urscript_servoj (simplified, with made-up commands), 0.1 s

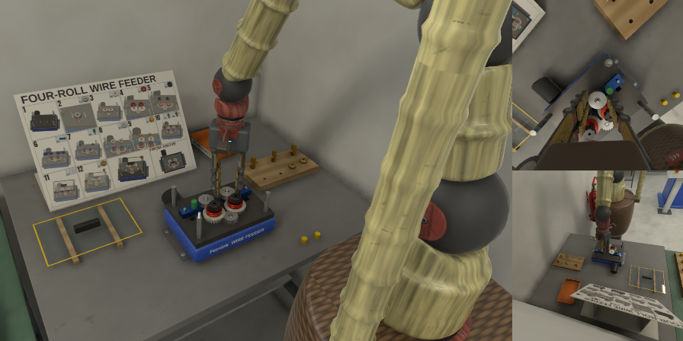R joints -9 15 40 95 0 30 42, 536 81 105, 0 0 -100, -55 -84 0, 38. Torso joints 281. Base. Camera -198 441 726, 71 -42 -57, -46 -88 8
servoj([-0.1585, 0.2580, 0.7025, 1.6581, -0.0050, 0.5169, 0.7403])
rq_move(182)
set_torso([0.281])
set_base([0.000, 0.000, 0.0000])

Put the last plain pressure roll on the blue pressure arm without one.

servoj([-0.1590, 0.2604, 0.7042, 1.6569, -0.0054, 0.5129, 0.7410])
rq_move(153)
set_base([0.000, 0.000, -0.0001])
